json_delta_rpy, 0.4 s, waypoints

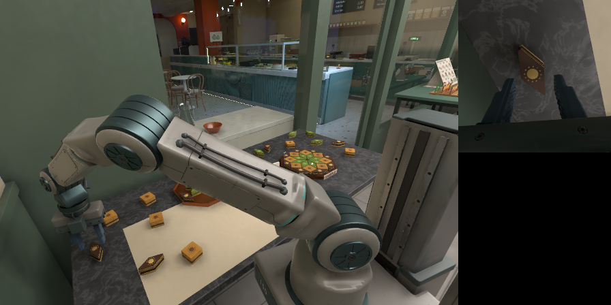R 582 -349 919, 0 0 -100, -100 0 0, 44. Base. Camera 331 231 1415, -27 -86 -44, -94 33 -6

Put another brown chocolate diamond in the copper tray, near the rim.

{"arm": {"position": {"x": 2.7, "y": 0.5, "z": -26.2}}, "base": {"forward": 0.1, "left": 0.0, "turn_left": 0.0}}
